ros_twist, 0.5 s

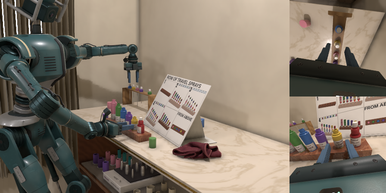R 451 60 60, 55 83 -8, 83 -55 1, 45. L 269 678 175, 2 0 -100, 76 65 2, 44. Base. Camera 956 -1338 497, -28 94 -20, 96 29 0

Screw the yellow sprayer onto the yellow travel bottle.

right_twist: {linear: {x: 0.025, y: 0.035, z: 0.003}, angular: {x: 0.00, y: 0.00, z: 0.00}}
right_gripper: {position: 0.045}
left_twist: {linear: {x: 0.003, y: -0.007, z: -0.072}, angular: {x: -0.01, y: 0.00, z: 0.01}}
left_gripper: {position: 0.044}
cmd_vel: {linear: {x: 0.000, y: 0.000}, angular: {z: 0.000}}
